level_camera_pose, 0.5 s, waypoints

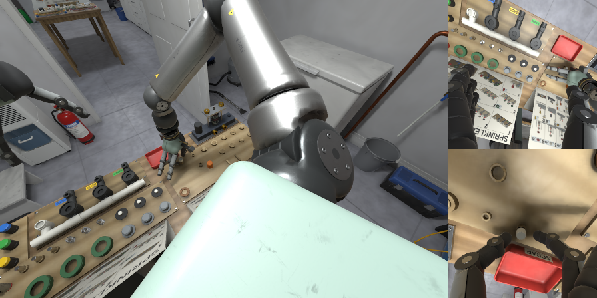R -191 584 406, 0 100 0, -42 0 -91, 30, tips 0 -25 144, 23 102 129, 0 23 146, -23 103 129. L -386 258 251, 0 100 0, 54 0 84, 126, tips 0 76 145, 23 -74 147, 0 -74 147, -23 -74 147. Camera 621, 0 79 62, 100 0 0
R452646352500600500458500409030t500500500i500500500m500500500r500500500 L403565313500600500554500584126t500500500i500500500m500500500r500500500

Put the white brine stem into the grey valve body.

R452648352500600500458500409023t500503499i500500501m500494499r500499500
